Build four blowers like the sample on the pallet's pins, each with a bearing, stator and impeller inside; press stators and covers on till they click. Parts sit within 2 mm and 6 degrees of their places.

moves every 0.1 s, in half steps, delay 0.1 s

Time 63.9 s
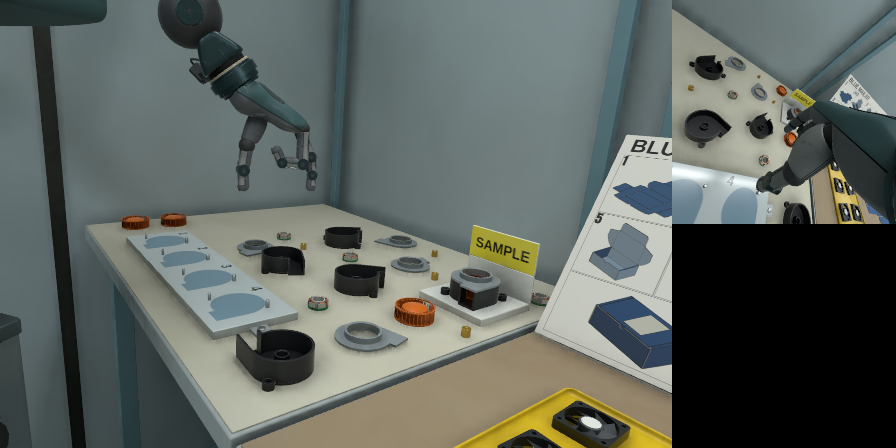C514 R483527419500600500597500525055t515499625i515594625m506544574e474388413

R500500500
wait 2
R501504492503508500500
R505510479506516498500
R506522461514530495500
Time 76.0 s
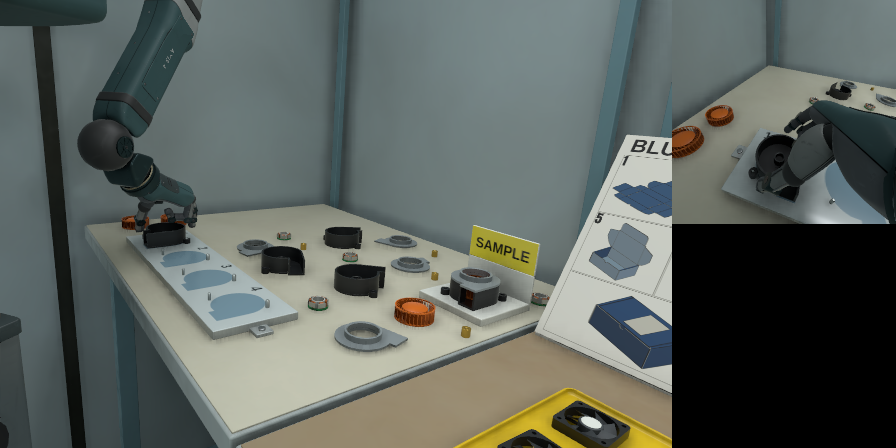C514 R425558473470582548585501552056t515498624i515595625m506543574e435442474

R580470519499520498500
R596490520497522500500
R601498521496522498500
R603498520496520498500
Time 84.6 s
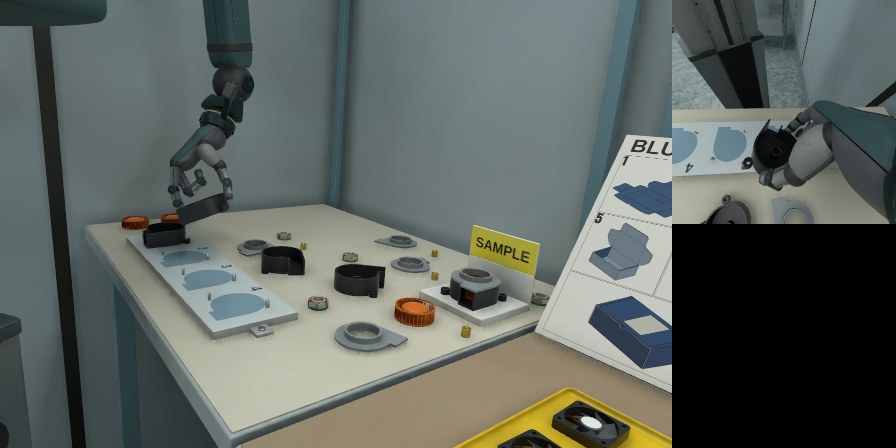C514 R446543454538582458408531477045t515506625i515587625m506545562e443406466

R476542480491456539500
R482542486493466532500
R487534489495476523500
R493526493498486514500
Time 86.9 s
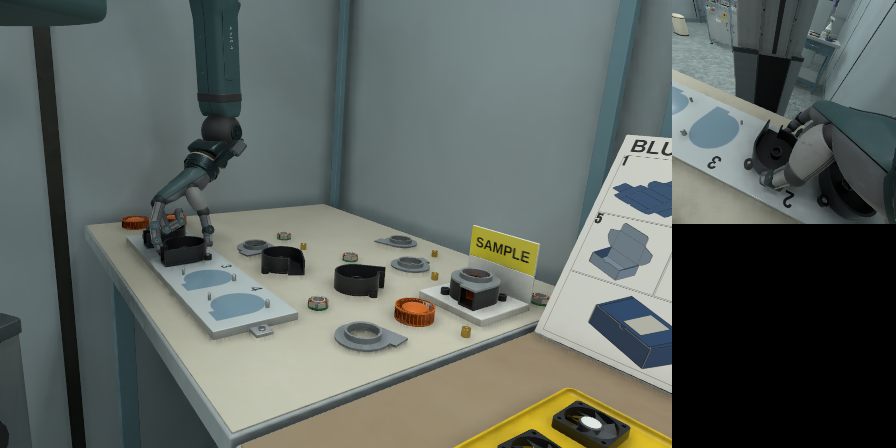C514 R439561450526590466417502444046t515506624i515588625m506545562e441427472

Rt500495500i500505500
Rt501494500i501507500m500499505
Rt501496500i501504500m500499506
Rm500500507
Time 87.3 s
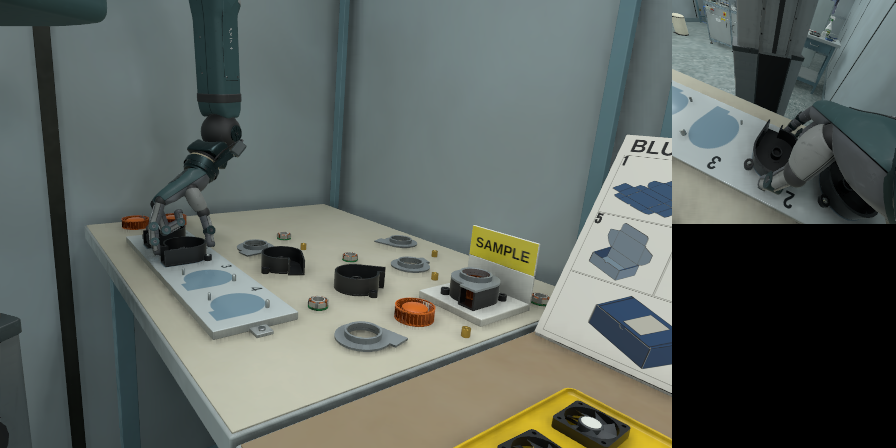C514 R439561450526590466417503444054t515500624i515594625m506544564e441428472

Rm500500506
Rm500500505
hold
Rm500500502
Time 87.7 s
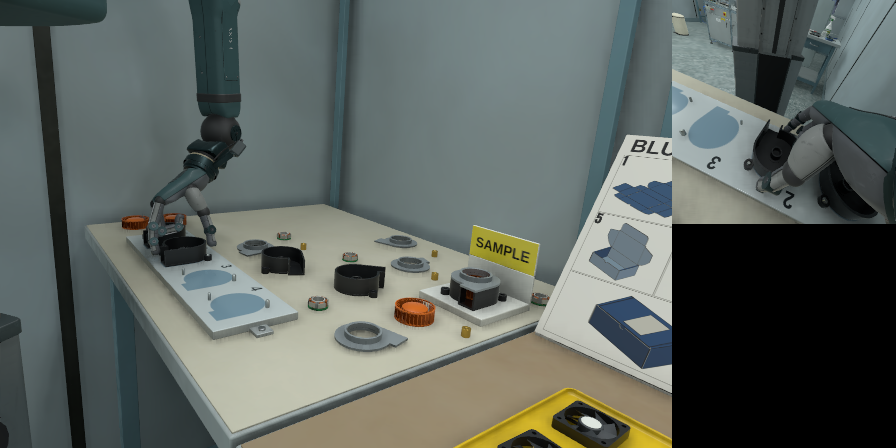C514 R439561450526590466417503444056t515499624i515595625m506544572e441427472

hold
R500498500
R500484500
R502468499
R504456499501506494500
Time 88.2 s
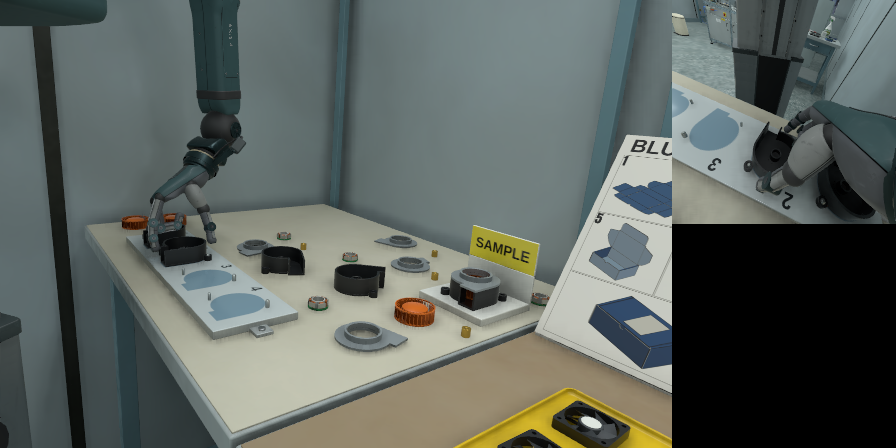C514 R439559450526590466417503444056t515499624i515595625m506544574e441426472

R508452497502516486500
R516450496504530475500
R524452495506544467500
R530458493508554463500
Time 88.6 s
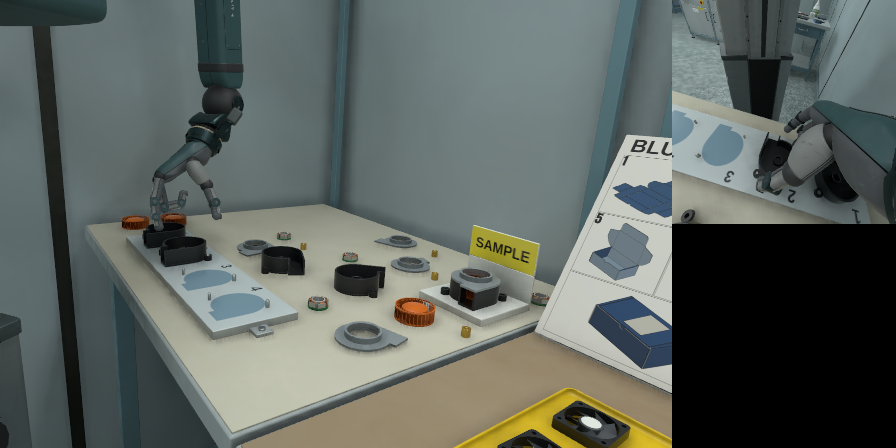C514 R442548449533587464410516459056t515499624i515595625m506544574e442414469

R534466493508560463500
R540480494508564463500
R544494493507566465500
R546500492507566468500
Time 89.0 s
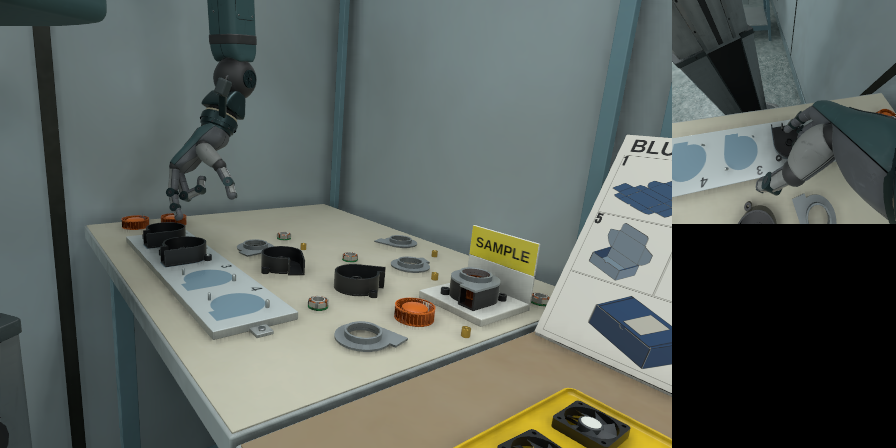C514 R450542447537579452410544503056t515499624i515595625m506544574e448403462

R547502491508566470500
R547500491509568471500
R549500492509568471500
R549500492510570473500
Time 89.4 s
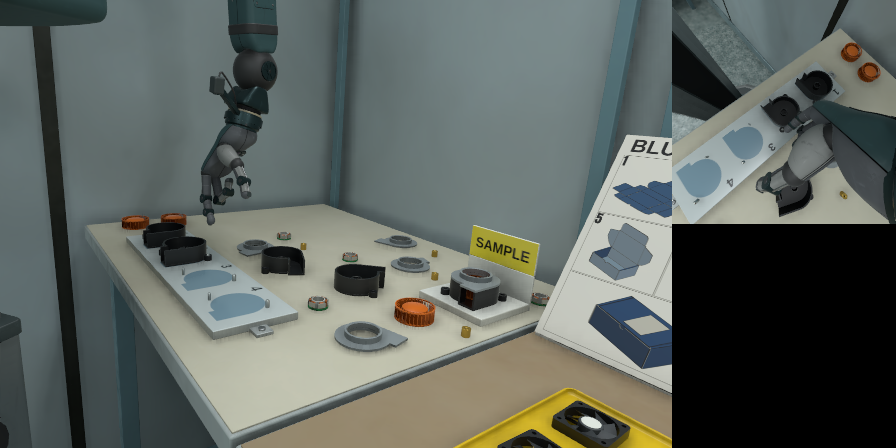C514 R461542445526575440436560548056t515499624i515595625m506544574e456400454

R547500491511570475500
R549498489513568476500
R548498488514568478500
R548498488514570478500
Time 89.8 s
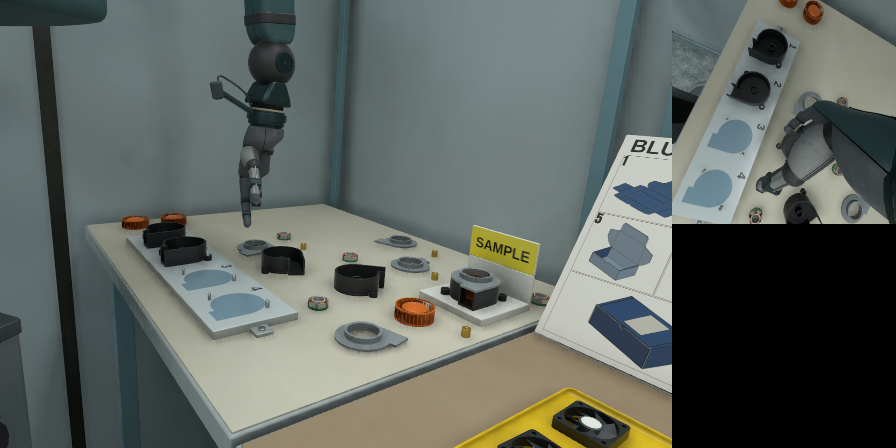C514 R471542442507578437482563576056t515499624i515595625m506544574e463397445

R549498487515570480500
R551498485518570480500
R550498484519570482500
R549498482519568482500
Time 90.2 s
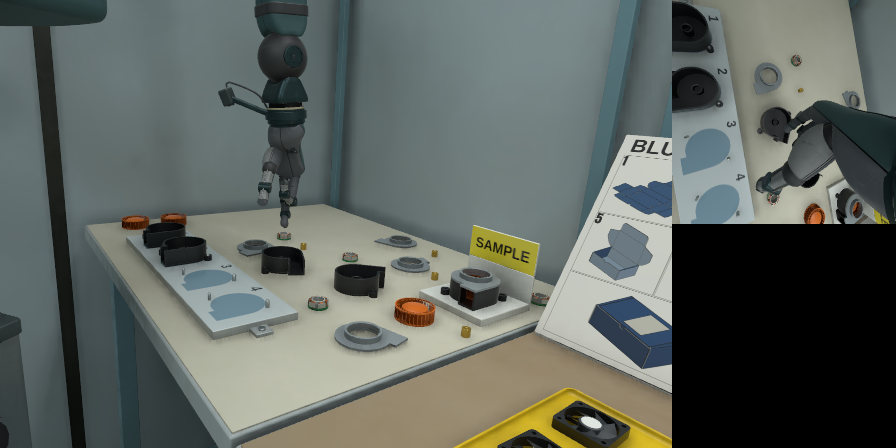C514 R481542440488585449534552578056t515498624i515595625m506544574e468395436

R549498482522568482500
R548498481524568483500
R548498478526566481500
R549498479529566482500
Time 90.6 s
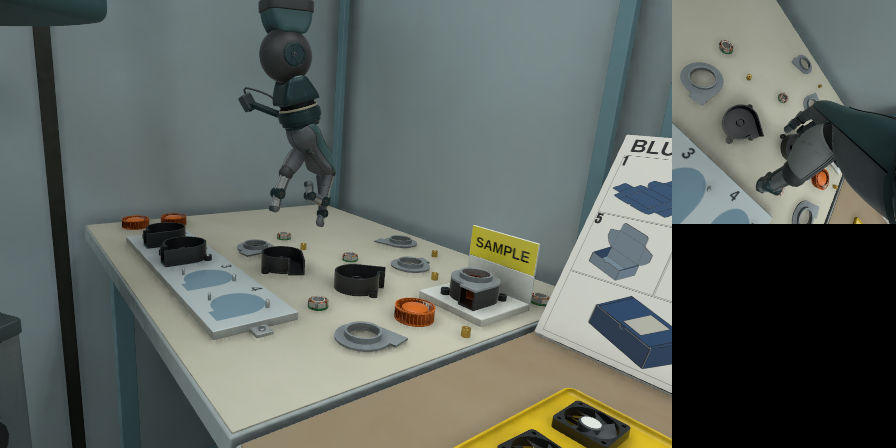C514 R491542437478594474576533557056t515498624i515595625m506544574e473395428

R549500479532566482500
R548500478534564483500
R545502477536562482500
R544510479539560482500
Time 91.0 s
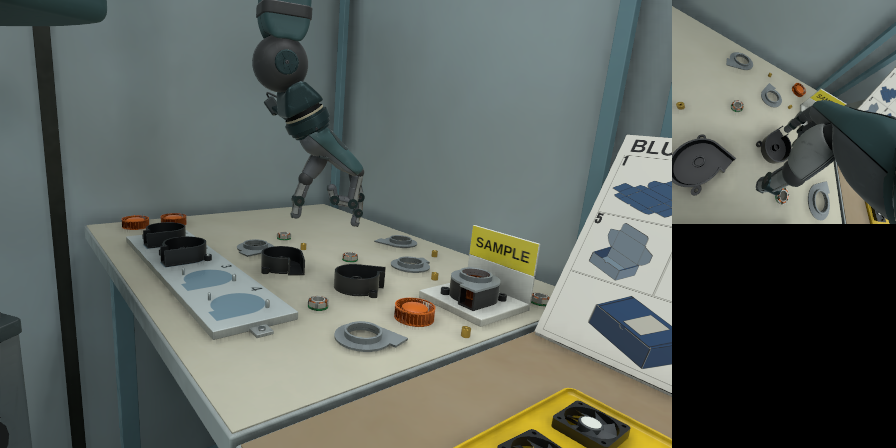C514 R502542434486599507598512518056t515498624i515595625m506544574e477398421

R542522480542558482500
R534536483540552484500
R524546485538544485500
R516544488532534487500
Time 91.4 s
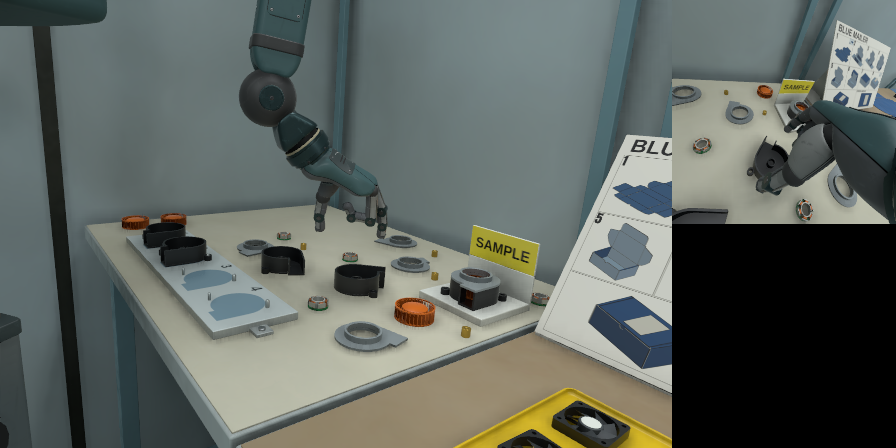C514 R511547432507592538598501478056t515498624i515595625m506544574e483409417

R512538489525524490500
R507532493515514494500
R502524496508506497500
R502514499502502499500
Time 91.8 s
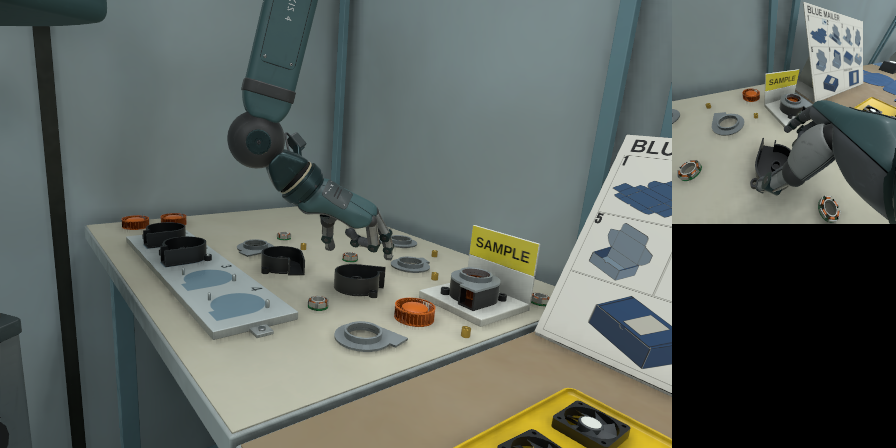C514 R514554431520584550593500463056t515498624i515595625m506544574e486424415

hold
hold
R499500498
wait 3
R500508500
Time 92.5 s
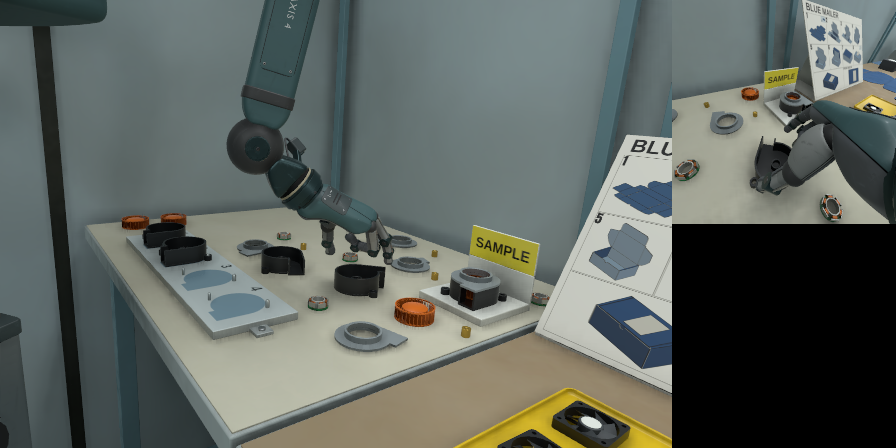C514 R514555431520584550593500462056t515498624i515595625m506544574e487426415

R500518500
R499530498
R499536498498498501500
R500530500
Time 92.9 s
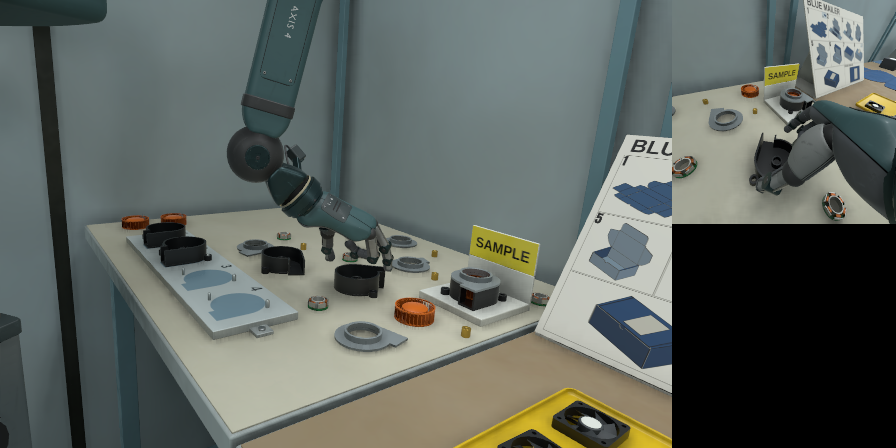C514 R514559431520584550593500462056t515498624i515595625m506544574e487430415

R499518498
R500508497
hold
R500500500
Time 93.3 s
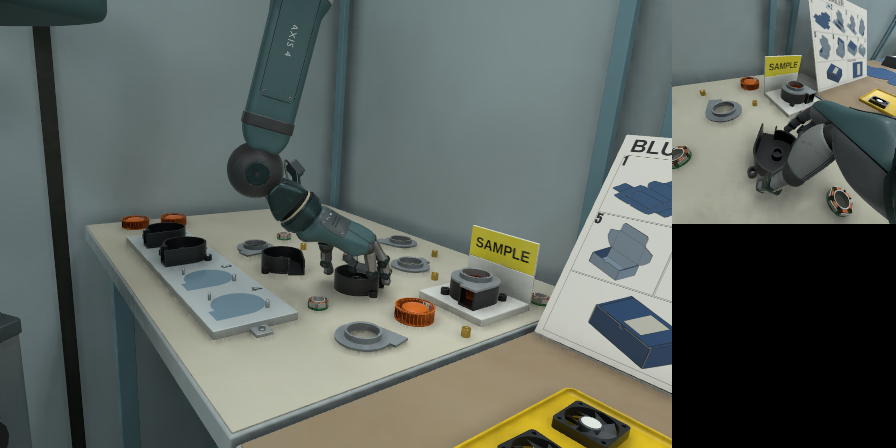C514 R514564430520585549593500463056t515498624i515595625m506544574e487434415

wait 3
Rt500505500i500493500
hold
Rt500505500i500494500
Rt500505500i500494500
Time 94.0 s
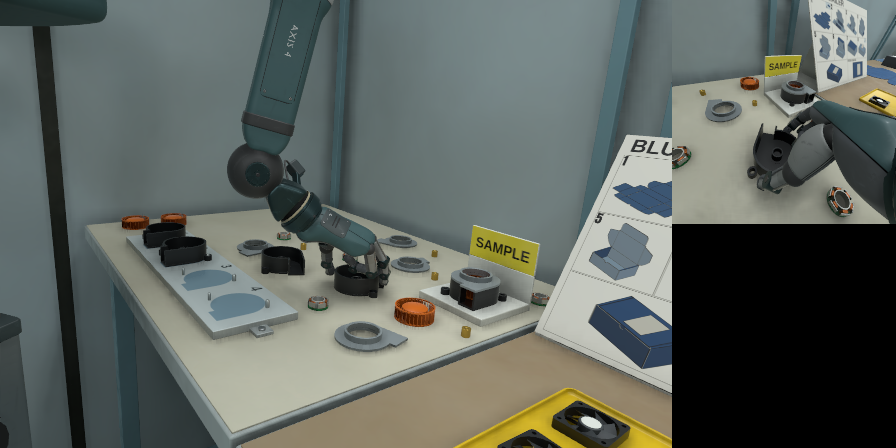C514 R514564430520585550593500463050t515502624i515590625m506544574e487434415

Rt500501500i500498500
Rt500504500i500495500m500500499
R500500500497498500500m500500497
R501500502492494503500t500505500i500495500
R502498503482484506500m500500497
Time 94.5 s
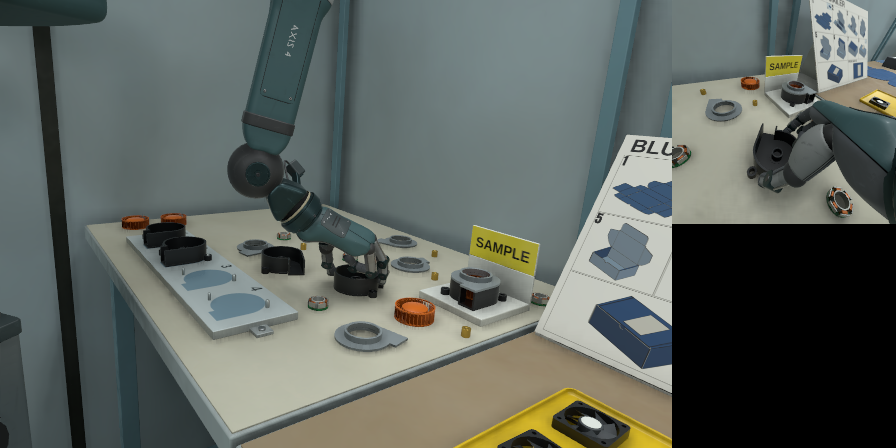C514 R514564430519585549593500464047t516504624i515587625m506544572e487434415

R503498505471472508500
R505498507464464508500i500495501m500500497
R505498507463458507500
R502498506465458503500
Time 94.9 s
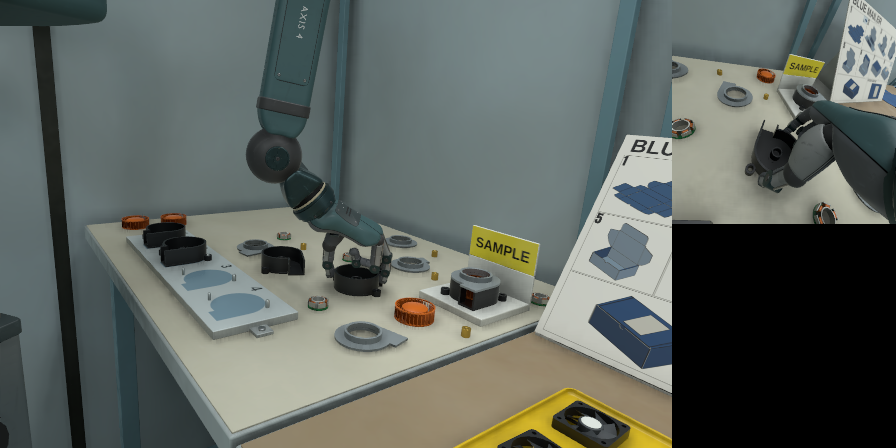C514 R514564431505595531599499486047t516504624i515587625m506544569e487428416

R502498506471464501500
R501500504478472501500
R500500503487482499500
R500500503493492500500
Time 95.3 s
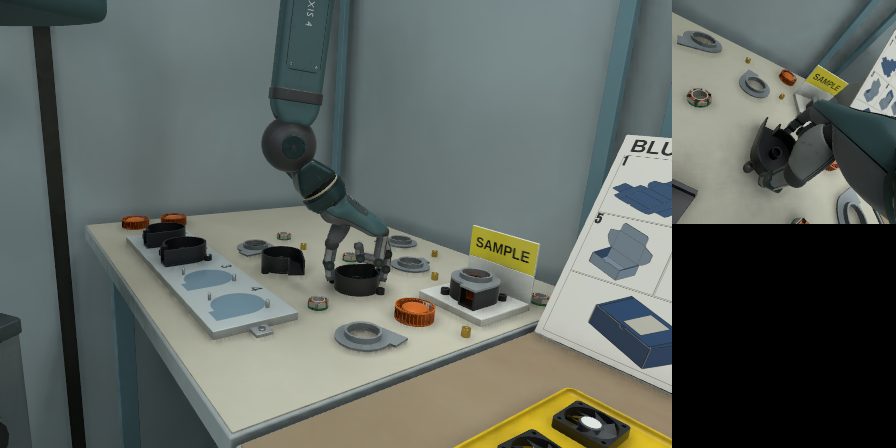C514 R514564431499599512599499511047t516504624i515587626m506544568e486424417

hold
R501500502500500500500
hold
R500500500
Rt499505501i501495500
hold
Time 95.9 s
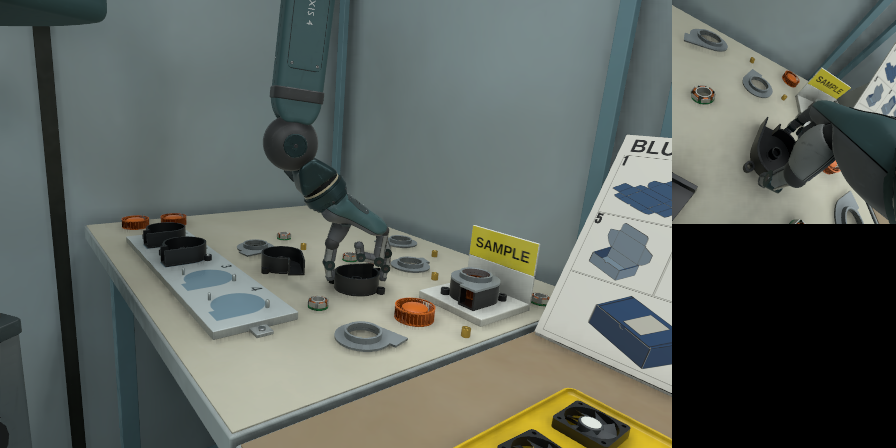C514 R514564431499599511599500513047t516504624i515587626m506544568e486424418

hold
Rt499510500i500490500
Rt500518499i501483499m500500499
Rt501523498i502477497m500500497
R500498500
R500482500m500500497
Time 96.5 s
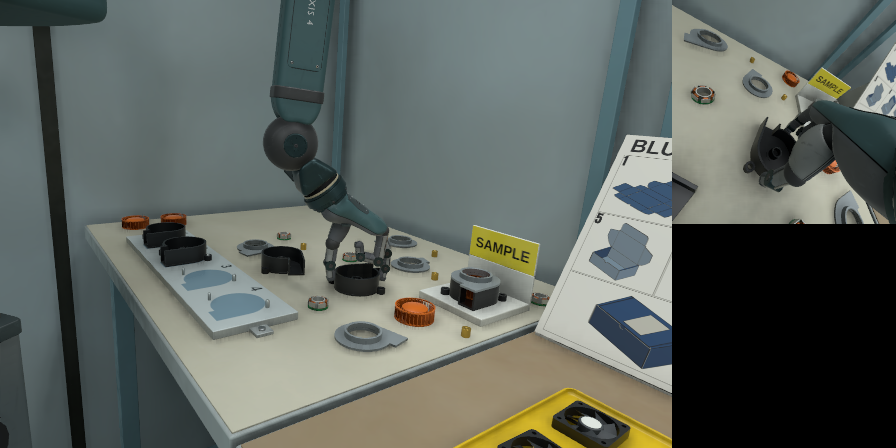C514 R514564431499599511599500513045t515505624i515586625m506544567e486424418

R500464500t501523499i501478498m500501498
R497448500497496502500i501479498m500501498
R494438502492490503500
R485438503482476506500
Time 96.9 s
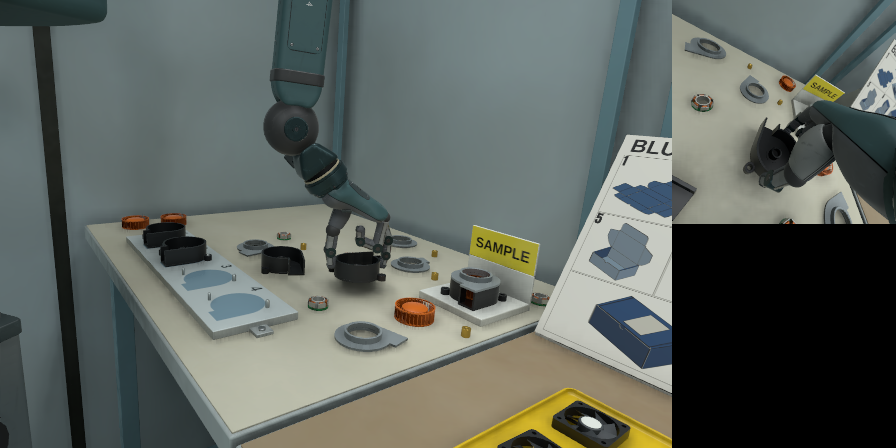C514 R514557431498600510599500514046t515505624i516585625m506545564e485417417

R476446505471460511500
R467454506464448516500
R462462505463440517500
R458478503464434518500
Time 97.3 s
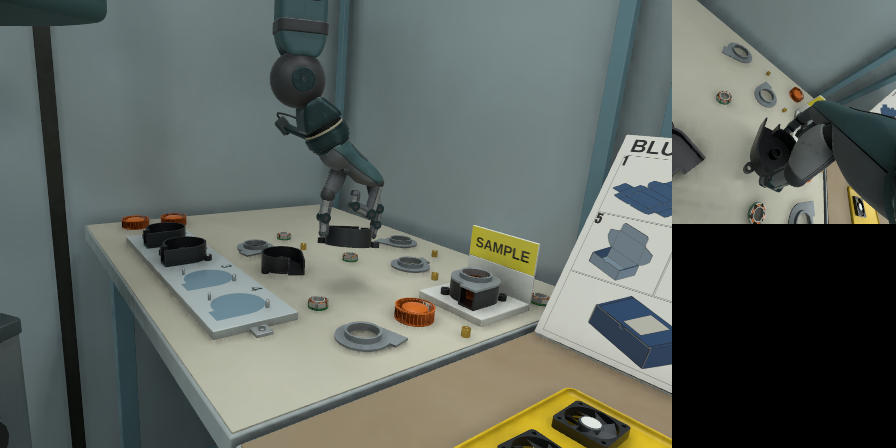C514 R509545431492599489591512539046t515505624i516586625m506545563e480401419

R456494504465432520500
R454502504468430521500
R454502504471430521500
R452502502474430521500
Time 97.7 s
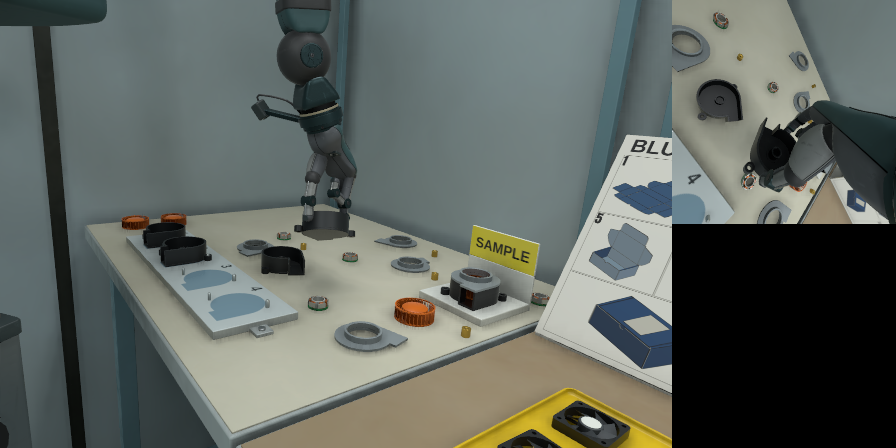C514 R499542430492591459558537572046t515505624i516586625m506545563e476396423

R452502502476428522500
R452502502479428522500
R453502499482428523500t502523499
R452502498486428525500
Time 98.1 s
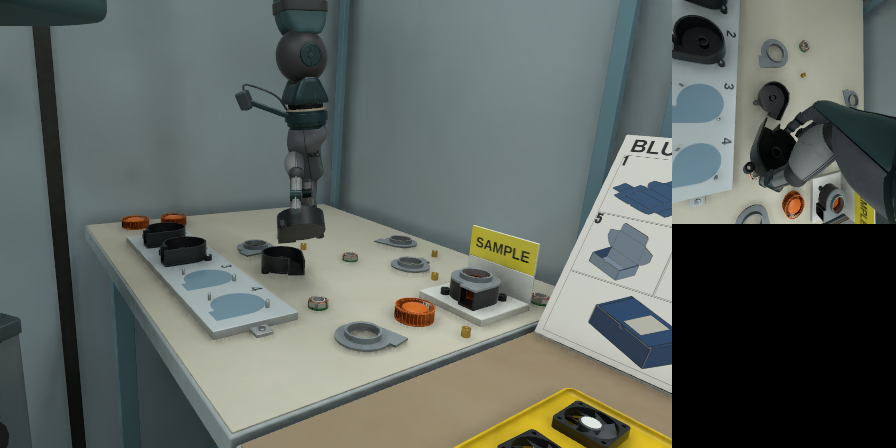C514 R490542429506582443507556582046t515505624i516586625m506545563e473396428

R450500496487428527500
R453500497490428527500
R455500495493428527500
R455500493495428531500
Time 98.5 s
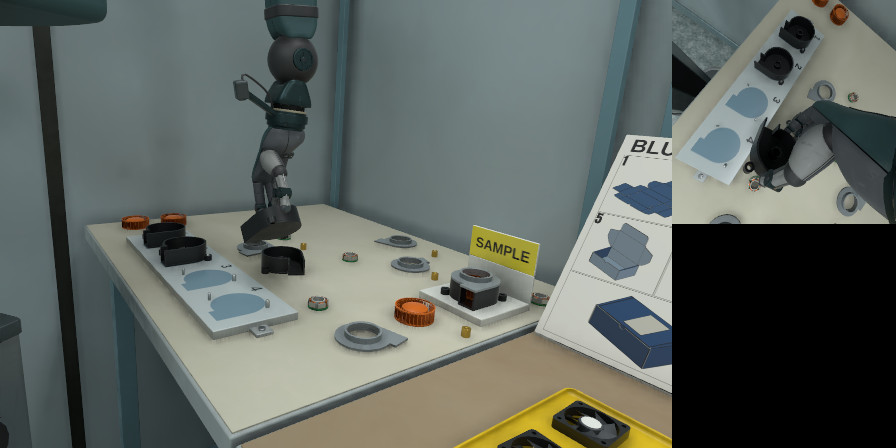C514 R480542429523579444454560565046t515505625i516586625m506545563e471397433

R454500491496430532500
R455500493500430534500
R455498493501432536500
R455502493504434539500
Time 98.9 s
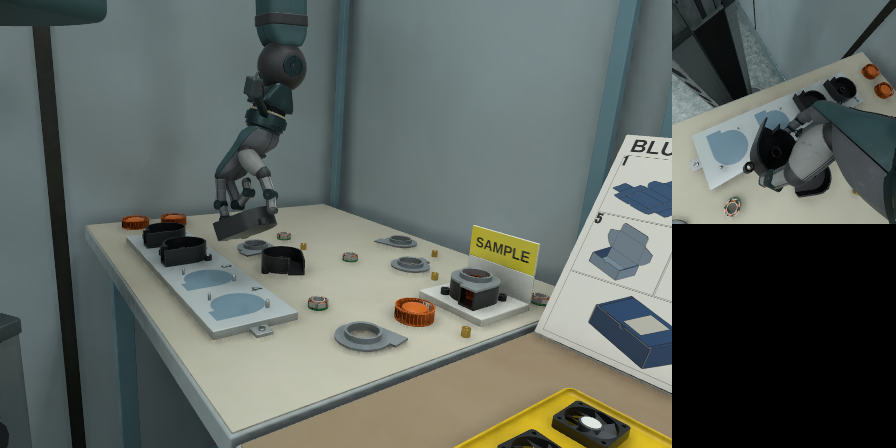C514 R470542428530585457415544527046t515505625i516586625m506545563e469398438

R458510493506436540500
R464526494508442539500
R472542495508450536500
R478544496508460531500
